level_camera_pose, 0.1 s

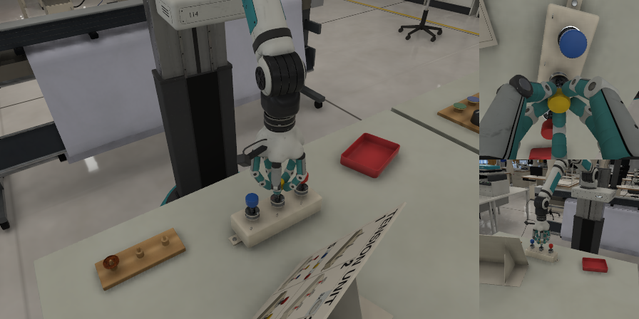R 60 513 574, 0 100 0, 18 0 98, 22, tips 0 -19 146, 18 -6 146, 11 15 146, -11 15 145, -18 -6 146. Camera 628, -3 61 79, 100 5 0
R515628394500600500518500598022t500500500i500500500m500500500r500500500l500500500

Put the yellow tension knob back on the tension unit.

R515629394500600500518500598007t500511494i488505493m492487492r507490493l514503492
